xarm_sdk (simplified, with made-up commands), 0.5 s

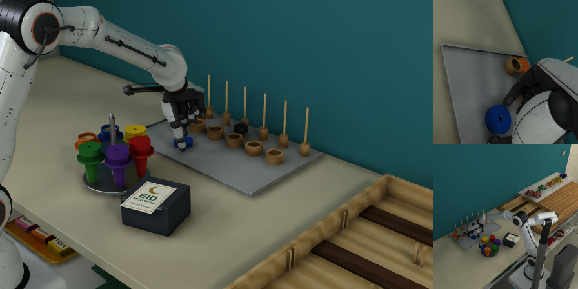R 727 120 35, 12 -12 -99, 74 67 1, 40, tips 21 24 176, 21 109 178, 9 62 106, -14 57 94, -31 56 85. Base. Camera -351 -1011 779, 66 61 -44, 68 -73 0
arm.set_servo_cartesian([726.7, 119.8, 35.2, 179.6, 9.9, 132.1])
arm.set_gripper_position(247)
arm.move_thumb(21.2, 24.4, 176.1)
arm.move_index(21.5, 108.7, 177.8)
arm.move_middle(9.2, 62.0, 105.8)
arm.move_ring(-14.0, 57.4, 93.9)
arm.move_little(-30.6, 55.6, 85.0)
base.move(0.0, 0.0, 0.0)

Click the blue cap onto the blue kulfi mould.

arm.set_servo_cartesian([727.0, 119.6, 29.3, 179.5, 10.0, 132.0])
arm.set_gripper_position(234)
arm.move_thumb(21.2, 27.4, 176.1)
arm.move_index(21.5, 106.7, 177.8)
arm.move_middle(9.2, 62.1, 105.9)
arm.move_ring(-14.0, 57.4, 94.0)
arm.move_little(-30.3, 55.6, 85.0)
base.move(-0.1, 0.1, 0.0)
